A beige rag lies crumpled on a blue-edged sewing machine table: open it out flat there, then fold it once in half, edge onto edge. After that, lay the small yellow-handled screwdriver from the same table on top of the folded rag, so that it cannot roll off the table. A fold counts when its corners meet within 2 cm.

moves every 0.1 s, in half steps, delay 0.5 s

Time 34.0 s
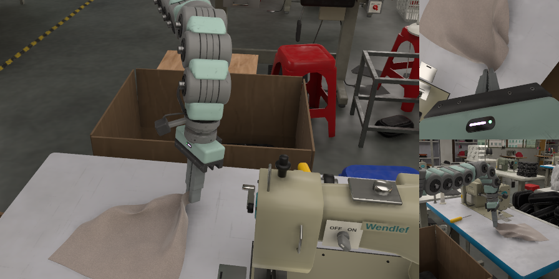C534 R488655422488599492445500583002e487575481

R507520517
hold
hold
R502502506500500500500
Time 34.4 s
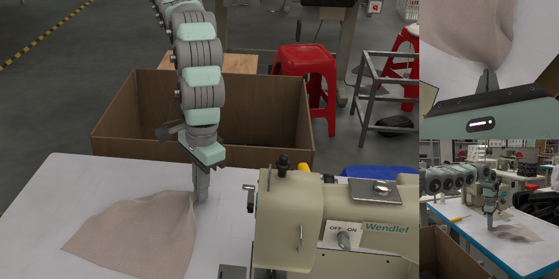C534 R493660430498600499445500583002e484575484

hold
R501504502
hold
hold
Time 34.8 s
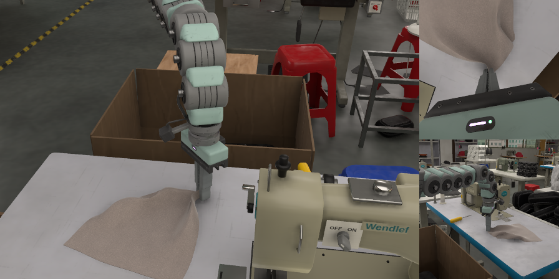C534 R494661431498600498445500583002e484576485

hold
R501500502
hold
hold
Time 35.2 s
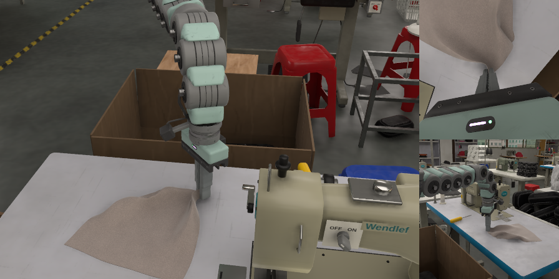C534 R494660432498600498445500583002e484576486

hold
R500502500500500500540
R500502500500500500540
R500500500500500500540
R500500500500500500540
R499500498500500500534
hold
R500500500
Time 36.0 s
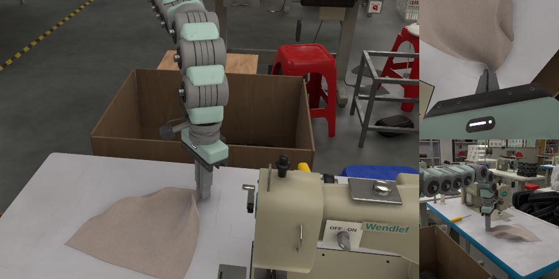C534 R494660432498600498445500583002e484576486

hold
hold
hold
R501494502503500497500
